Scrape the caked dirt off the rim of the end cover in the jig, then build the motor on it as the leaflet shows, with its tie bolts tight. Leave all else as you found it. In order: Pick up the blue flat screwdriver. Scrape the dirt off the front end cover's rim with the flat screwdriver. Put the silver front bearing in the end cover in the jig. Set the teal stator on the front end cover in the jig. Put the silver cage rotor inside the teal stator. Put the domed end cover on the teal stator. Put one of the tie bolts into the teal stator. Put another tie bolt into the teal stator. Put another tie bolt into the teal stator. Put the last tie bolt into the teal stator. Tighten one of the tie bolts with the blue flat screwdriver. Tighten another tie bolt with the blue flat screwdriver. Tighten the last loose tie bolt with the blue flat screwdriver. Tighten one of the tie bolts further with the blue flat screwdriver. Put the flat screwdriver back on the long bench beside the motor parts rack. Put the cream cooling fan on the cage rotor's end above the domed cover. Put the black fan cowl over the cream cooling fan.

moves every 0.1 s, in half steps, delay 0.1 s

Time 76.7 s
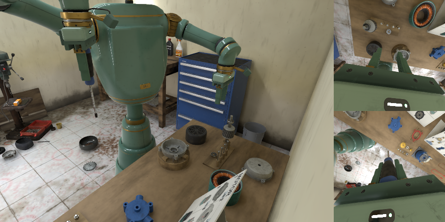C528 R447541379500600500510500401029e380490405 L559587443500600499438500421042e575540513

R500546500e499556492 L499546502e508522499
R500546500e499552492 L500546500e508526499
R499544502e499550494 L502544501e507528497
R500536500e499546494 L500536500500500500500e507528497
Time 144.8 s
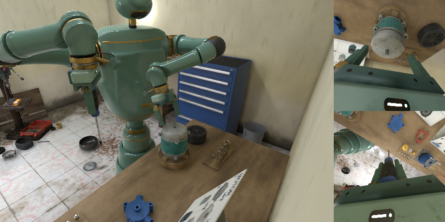C528 R447564379501600499510499401029e379526399 L509607442529593477561500579099e557533479

L568504505501486506460
L564512504501476508460
L554512504502468511465
L550514506502466514500
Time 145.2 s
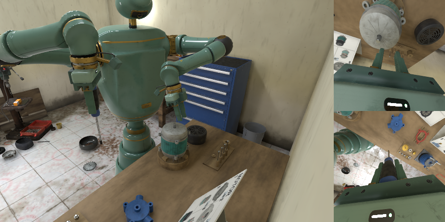C528 R447564379501600499510499401029e379526399 L522609443527595483546503589024e567535488

L557518507502466514500e537524544
L564520507501466513500e538526550
L571522504502466511500
L575526505503466512500
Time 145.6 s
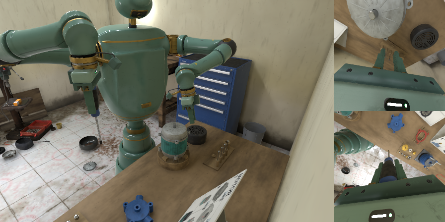C528 R447564379501600499510499401029e379526399 L536614444520598491521505598024e575540498

L580528506502466514500
L581526504501466513500
L583528505501466513500
L583528505501466513500
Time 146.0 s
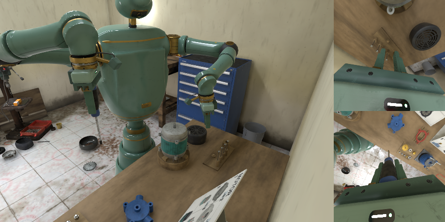C528 R447564379501600499510499401029e379526399 L555620445511599497494504600024e580545509

L581528504502466511500
L579528503502468511500
L575526502502470511500
L555520503500476510500
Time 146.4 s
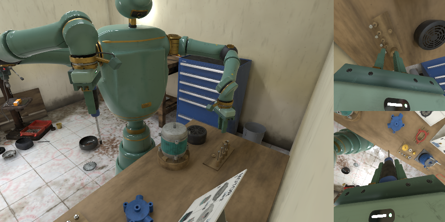C528 R447564379501600499510499401029e379526399 L572627446502600500470500595024e582550514

L536512501499484504500
L517504500499492502500
hold
hold
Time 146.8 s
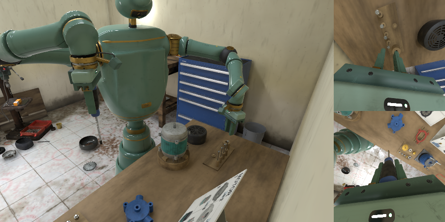C528 R447564379501600499510499401029e379526399 L577628446499600500463499593024e582551515

hold
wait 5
L500518500
L501536498
L503544500
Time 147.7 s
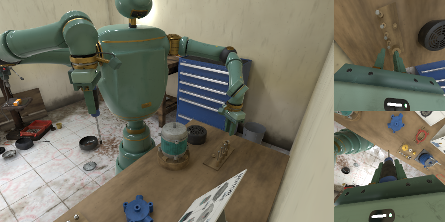C528 R447564379501600499510499401029e379526399 L577631446499600500463499593024e582553514

L501544498
L500540500
L500532500
L500516500
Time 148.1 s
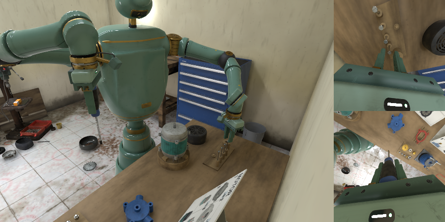C528 R447564379501600499510499401029e379526399 L578640445499600500463499593024e580558512

hold
L500500500
L502500501498500499476
hold
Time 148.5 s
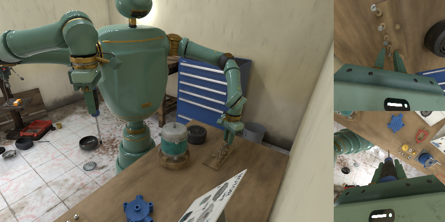C528 R447564379501600499510499401029e379526399 L578642445499600500463500593022e580559512

L499498502
hold
hold
hold
L500472500
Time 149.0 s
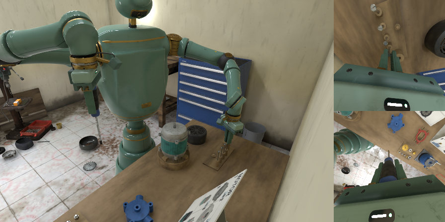C528 R447564379501600499510499401029e379526399 L578642445500600499463500593010e580559512

L499442502
L499418502
L499404502
L497396500e509438504
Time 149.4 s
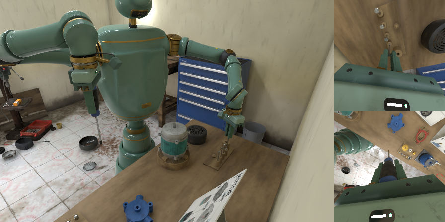C528 R447564379501600499510499401029e379526399 L578628445500600499463501593010e583550515

L496396499
L491394499
L487390501
L480394500
